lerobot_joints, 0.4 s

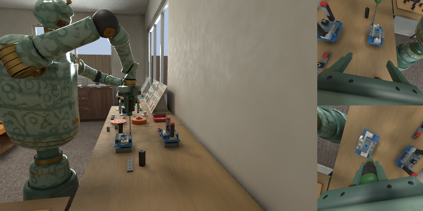R joints 123 3 -125 99 137 -64 145, 411 10 1003, -3 2 -100, 76 65 -1, 29. L joints 45 71 -56 109 132 -69 -52, 397 242 940, 0 -71 -71, -100 0 0, 100. Torso joints 353. Base. Camera 455 -958 1216, 11 97 -20, 99 -11 1
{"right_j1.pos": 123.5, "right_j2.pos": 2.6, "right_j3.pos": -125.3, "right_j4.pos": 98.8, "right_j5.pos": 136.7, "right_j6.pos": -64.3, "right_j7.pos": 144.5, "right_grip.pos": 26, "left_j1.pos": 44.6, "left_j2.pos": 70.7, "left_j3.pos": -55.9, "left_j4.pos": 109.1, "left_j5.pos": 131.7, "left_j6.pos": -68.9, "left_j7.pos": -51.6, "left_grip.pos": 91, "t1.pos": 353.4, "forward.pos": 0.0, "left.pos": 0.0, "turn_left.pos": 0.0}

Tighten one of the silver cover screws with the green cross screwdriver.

{"right_j1.pos": 116.3, "right_j2.pos": 5.7, "right_j3.pos": -115.0, "right_j4.pos": 99.0, "right_j5.pos": 132.3, "right_j6.pos": -77.8, "right_j7.pos": 106.5, "right_grip.pos": 0, "left_j1.pos": 44.6, "left_j2.pos": 70.7, "left_j3.pos": -55.9, "left_j4.pos": 109.1, "left_j5.pos": 131.7, "left_j6.pos": -69.0, "left_j7.pos": -51.5, "left_grip.pos": 91, "t1.pos": 353.4, "forward.pos": 0.1, "left.pos": 0.0, "turn_left.pos": 0.0}
